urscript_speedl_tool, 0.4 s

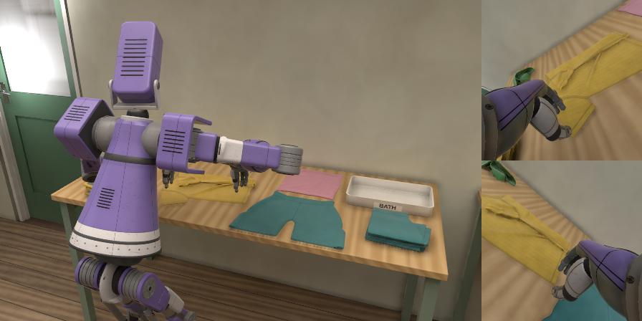R -23 781 1543, 1 100 1, 21 -1 98, 33, tips 15 23 124, 21 71 125, 4 71 125, -12 71 121. L -319 777 1576, -2 100 -10, -12 -10 -99, 34, tips 15 -22 124, 21 -71 125, 4 -71 125, -12 -72 122. Base. Camera 879, -1 39 92, 100 1 0

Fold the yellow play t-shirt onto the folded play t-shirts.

speedl(in_tool([0.013, 0.081, 0.049, -0.06, 0.00, 0.03]), a=5) # right
rq_move(177) # right
set_thumb([-0.001, 0.006, 0.000]) # right
set_index([0.000, -0.004, -0.001]) # right
set_middle([0.000, -0.003, 0.000]) # right
set_ring([0.000, -0.003, 0.000]) # right
speedl(in_tool([0.029, -0.041, 0.038, 0.22, 0.03, -0.39]), a=5) # left
rq_move(164) # left
set_thumb([0.000, 0.000, 0.000]) # left
set_index([0.000, 0.000, 0.000]) # left
set_middle([0.000, 0.000, 0.000]) # left
set_ring([0.000, -0.002, 0.000]) # left
set_base([0.000, 0.000, 0.000])
